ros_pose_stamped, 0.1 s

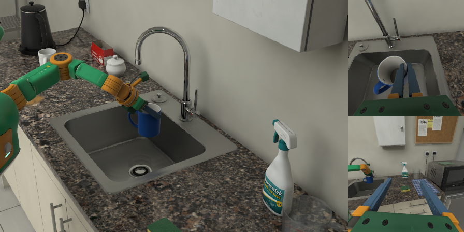R 247 -253 1245, 81 58 -7, 57 -81 -13, 80. L 440 449 1032, 45 56 -70, 75 -66 -5, 8. Camera 811 -968 1859, -19 85 -49, 98 22 1
right_pose: {position: {x: 0.2466, y: -0.2526, z: 1.2451}, orientation: {x: -0.710, y: -0.180, z: -0.633, w: 0.251}}
right_gripper: {position: 0.0800}
left_pose: {position: {x: 0.4396, y: 0.4494, z: 1.0316}, orientation: {x: -0.843, y: -0.372, z: -0.345, w: 0.182}}
left_gripper: {position: 0.0083}

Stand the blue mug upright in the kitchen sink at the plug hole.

right_pose: {position: {x: 0.2464, y: -0.2530, z: 1.2450}, orientation: {x: -0.709, y: -0.180, z: -0.634, w: 0.251}}
left_pose: {position: {x: 0.4098, y: 0.4862, z: 1.0141}, orientation: {x: -0.810, y: -0.437, z: -0.326, w: 0.218}}
left_gripper: {position: 0.0000}
